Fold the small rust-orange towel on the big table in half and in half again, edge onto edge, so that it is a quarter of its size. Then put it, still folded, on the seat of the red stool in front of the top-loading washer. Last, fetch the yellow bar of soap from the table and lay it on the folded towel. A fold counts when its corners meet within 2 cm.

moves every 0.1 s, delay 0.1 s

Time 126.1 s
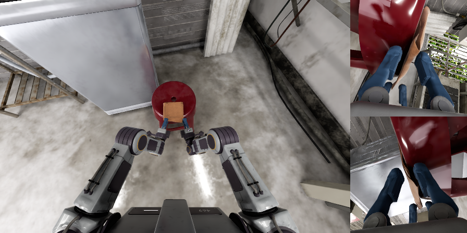C569 R514676313477513596500599486014e541603267 L487675312525514596500401514019e464602267 E500569

R499500503
hold
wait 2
R500500501500500500486 L500500501500500500481
hold
hold
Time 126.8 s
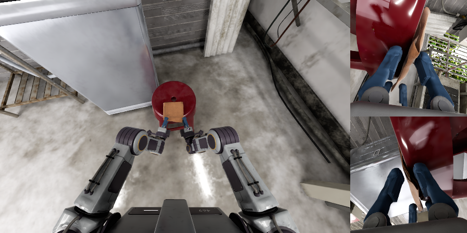C569 R514676314477513596500599486014e541603267 L487675313525514596500401514019e464602267 E500569

hold
hold
hold
hold
hold
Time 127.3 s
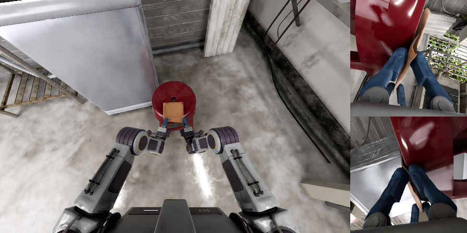C569 R514676314477513596500599486001e541603267 L487675313525514596500401514003e464602267 E500569

hold
hold
hold
hold
hold
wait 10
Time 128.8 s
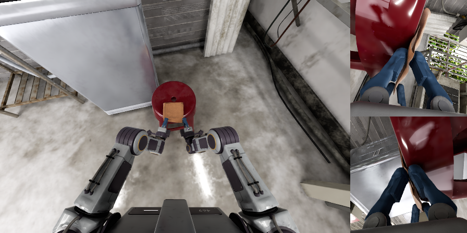C569 R514676314477513596500599486001e541603267 L487675313525514596500401514003e464602267 E500569

hold
hold
hold
hold
hold
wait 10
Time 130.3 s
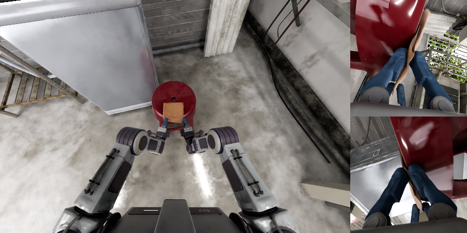C569 R514676314477513596500599486001e541603267 L487675313525514596500401514003e464602267 E500569

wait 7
R500499500 L500499500
R500494500498500500500 L500494500498500500500
R500487502495500500500 L501487502496500500500
R501480505492500500500 L501480505493501500500
R501475507490500500500 L501474508490501499500
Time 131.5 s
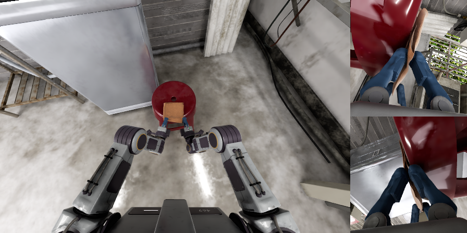C569 R514673314477518596500598482001e543598269 L487672313525517595501402518003e463597268 E500569

R501472509489500500500 L501472510488500499500
R500472511487500500500 L500471511487500500500
R500472512487500500500 L500472512487500500500e492452499
R499472512486500500500 L500472513487500500500e489453497
R499472513486500501500 L500472513486500500500e482457497
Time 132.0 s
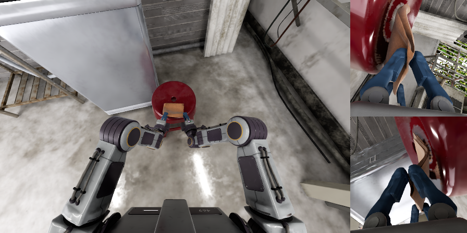C569 R514662318478534591500594465001e555584271 L487661318525534591500406535003e461578268 E500569

R499471514486499501500 L500472514486500500500e481459495
R500471517487499501500 L501471516486500500500e482461493
R500471519487499500500 L501471518486500500500e485465491
R501471521487500500500 L501471520486501500500
R501471521487500500500 L500471522486501500500
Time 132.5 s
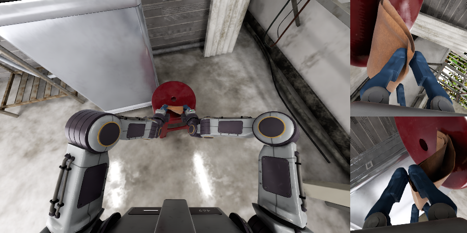C569 R514650325477551583500585448001e568576269 L488649324525551583500415552003e455563265 E500569

R501473520487500500500 L500472521487501500500
R501475518488500500500 L500474519489500500500
R500479516489500500500 L500478516490500500500
R500482513491500500500 L500482513492500500500
R500489508 L499489509
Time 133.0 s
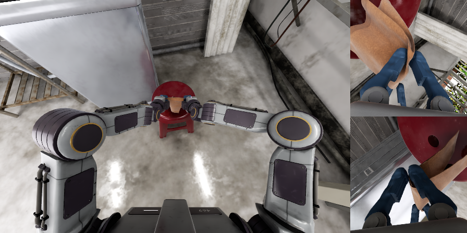C569 R515640332477563574500576435001e569569267 L488639332526563573501424565003e452555262 E500569

hold
R500498501 L500498501499500500500
hold
L500500500
hold
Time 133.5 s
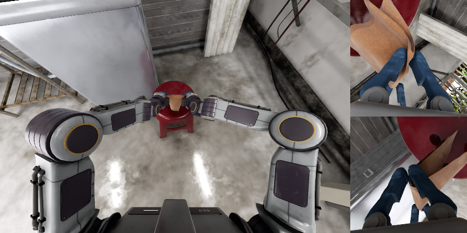C569 R514639333477565572500574433001e568568267 L488638333526565572501425567003e451555262 E500569

hold
hold
hold
hold
L500500501
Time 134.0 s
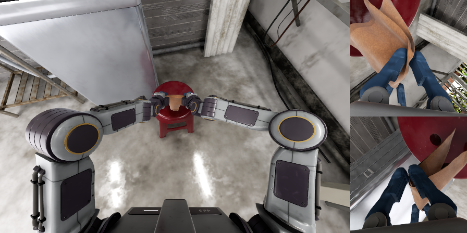C569 R514639333477565572500574433001e568568266 L488638333526565572501425567003e451555262 E500569

hold
hold
hold
hold
hold
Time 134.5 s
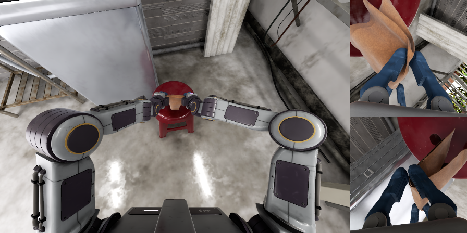C569 R514639333477565572500574433001e568568266 L488638333526565572501425567003e451555262 E500569

hold
hold
L499500500
hold
hold
